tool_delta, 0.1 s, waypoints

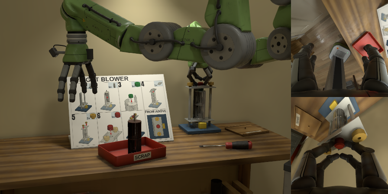R 256 219 1629, 21 87 46, -91 0 41, 24, tips 18 -20 146, 18 20 146, -18 8 143, -18 -8 142. L -202 182 1073, 0 100 0, 30 0 96, 126, tips 18 74 147, 18 -74 147, -18 -74 147, -18 74 147. Base. Camera 1298, 0 18 98, 100 0 0

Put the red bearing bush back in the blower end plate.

R495501491500500500510t500494500i500506500m500511501r500489501 L500500500 B500500500
